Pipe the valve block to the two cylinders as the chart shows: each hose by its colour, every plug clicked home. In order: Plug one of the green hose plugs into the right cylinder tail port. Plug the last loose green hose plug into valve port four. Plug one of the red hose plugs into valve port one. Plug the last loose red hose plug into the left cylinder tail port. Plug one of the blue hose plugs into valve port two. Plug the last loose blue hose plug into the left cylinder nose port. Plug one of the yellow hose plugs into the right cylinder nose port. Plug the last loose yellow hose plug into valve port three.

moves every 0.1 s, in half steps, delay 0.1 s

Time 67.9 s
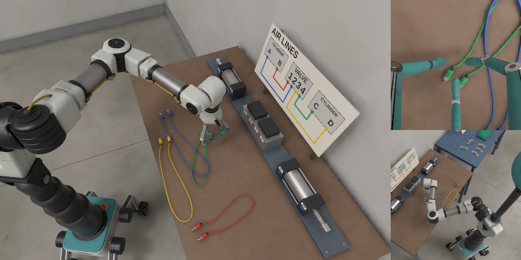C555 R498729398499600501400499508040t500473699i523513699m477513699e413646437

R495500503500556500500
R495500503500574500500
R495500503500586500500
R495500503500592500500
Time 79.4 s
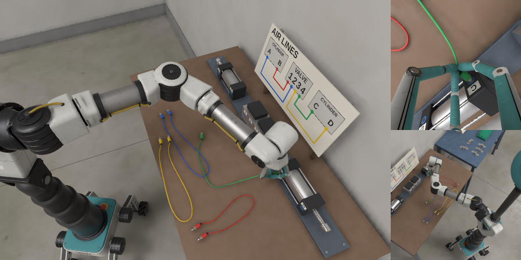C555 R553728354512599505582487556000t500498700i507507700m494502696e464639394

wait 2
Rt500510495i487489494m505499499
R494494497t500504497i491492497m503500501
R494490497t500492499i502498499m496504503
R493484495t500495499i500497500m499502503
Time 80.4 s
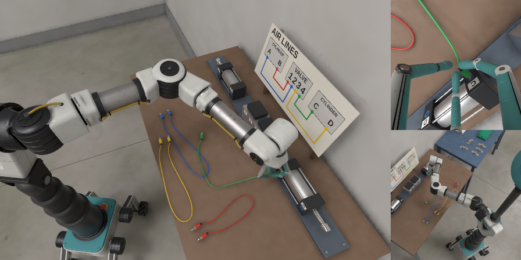C555 R550722353512599505581487557013t500487699i511506699m489507700e463637396

R393466571498446504500t500493500i507505500m493504500e443494586
R380490587496434505500t500497500i502502500m497502500e427504597
R375506595494428506500t500493500i506504500m494504500e420512594
R375514599495424507500t500498500i502501500m498501500e412514592
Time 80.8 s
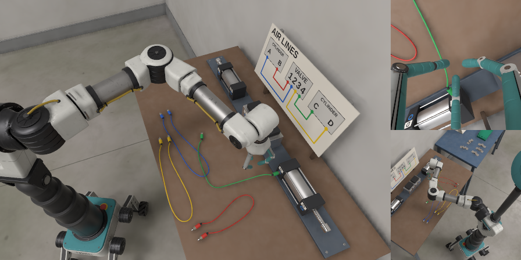C555 R534717364509599506561490579026t500481699i517510699m483510700e453634410

R372516599494424506500t500493500i506504500m494503500
R368518599494424506500t500498500i502501500m498501500
R367518602493424504500t500493500i506504500m494504500
R370524600493426504500t500494500i505503500m495503500
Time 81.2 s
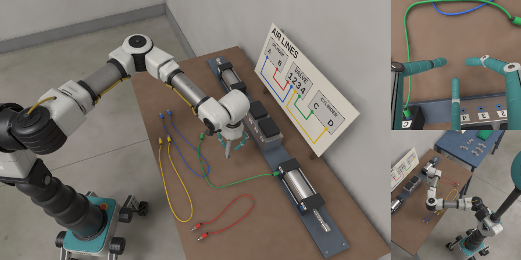C555 R512721380504600505523494597038t500475700i522513699m478513700e436636426

R377534596493430504500
R387540585492438502500
R412538567494450501500i501500500
R435530547497464502500
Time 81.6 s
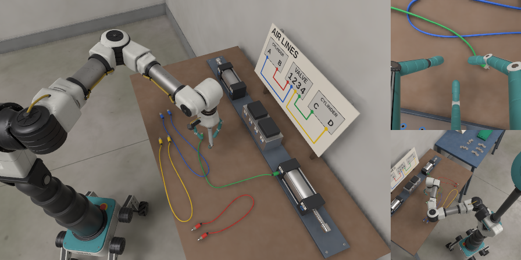C555 R493726395501600502484498599049t500469700i527516699m473515700e414638438

R463518524498480501500
hold
hold
R497498499
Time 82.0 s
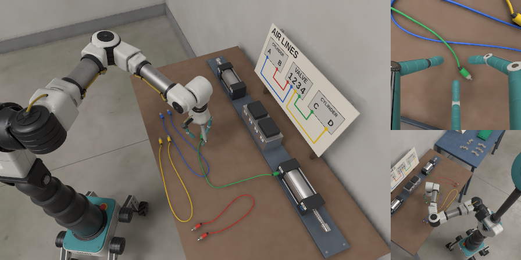C555 R487730400501600501472500596049t500469700i527515699m473516700e404641441

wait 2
R504512507500496500500t500505500i496498500m505497500
R509528516500492500500
R509542520500490500500t500505500i496498500m505497500
R508546518502492499500t500505500i496498500m504497500
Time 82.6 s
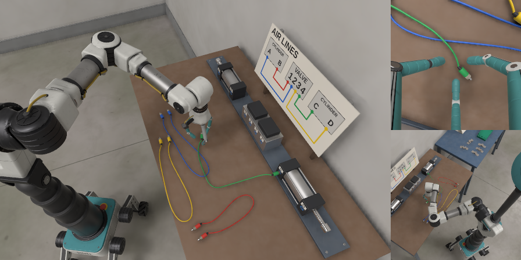C555 R487732401500600501471500596042t500473700i524514699m477513700e405642441

R503534510t500505500i496498500m503498500
Rt500502499i498499499m503498499
R497504499t500506498i493496498m508495497
Rt500501500i499499500m502499500
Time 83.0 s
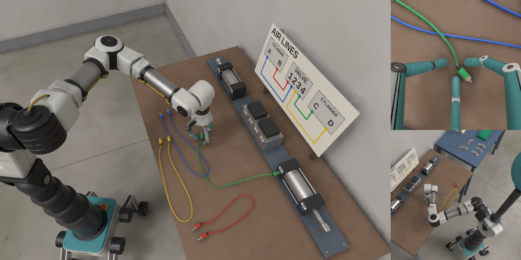C555 R489738403501600501467499595032t500478699i520512699m481511700e405646440

Rt500504499i495497499m505497499
Rt500497501i502501501m496503501
Rt500499501m499501501
R498500497t500502500i497498500m504498500
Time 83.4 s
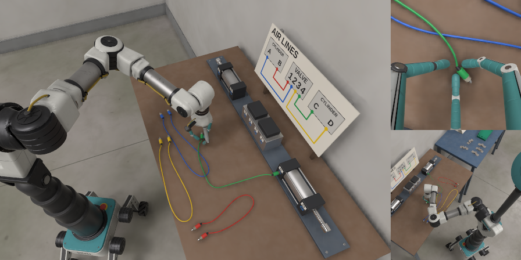C555 R489738403501600501467499594025t500480699i517510698m484509698e405646440

Rt500501501i500500501m500500501
Rt500504500i497498500m504498500
Rt500503501i497498501m503498501
Rt500505500
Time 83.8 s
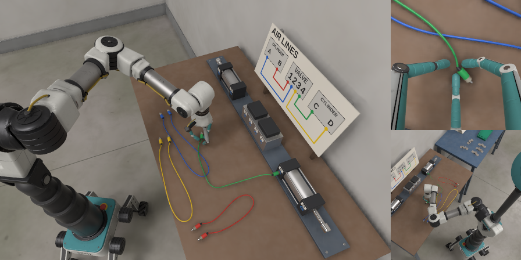C555 R489739403501600501467499595021t500482699i515509699m487508699e405646440

Rt500505500i496498500m504497500
Rt500506500i496497500m505497500
Rt500505500i495497500m505497500
Rt500505500m501500500
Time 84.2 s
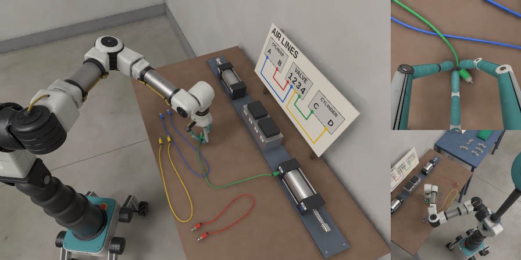C555 R489739403501600501467499595010t500489700i512506700m490505700e405646440

Rt500505500i499501499m500501499
Rt500505500
Rt500505500
Rt500502498i494497498m506497498
